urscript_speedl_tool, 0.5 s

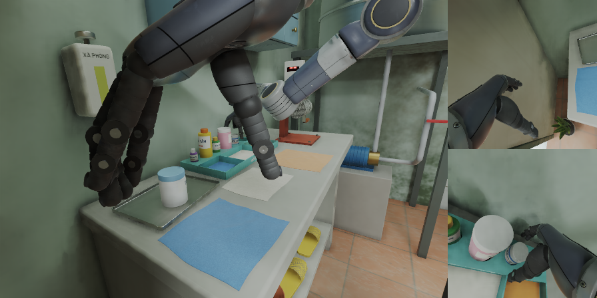R 36 241 1029, 0 100 0, -67 0 74, 88, tips 16 -5 125, 24 98 126, 6 98 125, -10 40 62, -21 39 56. L -23 67 164, 0 100 0, 100 0 6, 96, tips 15 12 123, 21 -106 124, 4 -106 125, -13 -107 122, -28 -104 102. Base. Camera 312, -2 29 96, 100 5 0

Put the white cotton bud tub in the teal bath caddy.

speedl(in_tool([-0.001, -0.001, -0.071, 0.00, 0.00, 0.00]), a=5) # right
rq_move(20) # right
set_thumb([-0.002, 0.002, 0.000]) # right
set_index([0.000, 0.000, 0.000]) # right
set_middle([0.000, 0.000, 0.000]) # right
set_ring([0.000, 0.000, 0.005]) # right
set_little([0.000, 0.001, 0.002]) # right
speedl(in_tool([0.000, 0.000, 0.000, 0.00, 0.00, 0.00]), a=5) # left
rq_move(0) # left
set_thumb([0.000, 0.000, 0.000]) # left
set_index([0.000, 0.000, 0.000]) # left
set_middle([0.000, 0.000, 0.000]) # left
set_ring([0.000, 0.000, 0.000]) # left
set_little([0.000, 0.000, 0.000]) # left
set_base([0.000, 0.000, 0.000])
